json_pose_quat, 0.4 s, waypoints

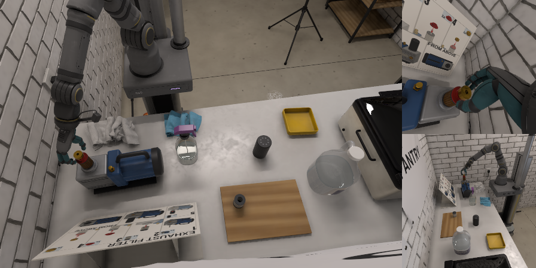R 488 -220 229, -1 2 -100, 83 -56 -2, 38, tips 12 14 104, 18 65 105, 3 64 105. Base. Camera 879 139 923, -51 6 -86, 14 99 -2
{"arm": {"position": [0.488, -0.220, 0.229], "rotation": [0.010, -0.884, -0.468, 0.000], "gripper": 0.038, "thumb": [0.012, 0.014, 0.104], "index": [0.018, 0.065, 0.105], "middle": [0.003, 0.064, 0.105]}, "base": [0.000, 0.000, 0.000]}

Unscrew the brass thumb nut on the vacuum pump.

{"arm": {"position": [0.489, -0.219, 0.230], "rotation": [0.001, -0.997, -0.079, 0.001]}}
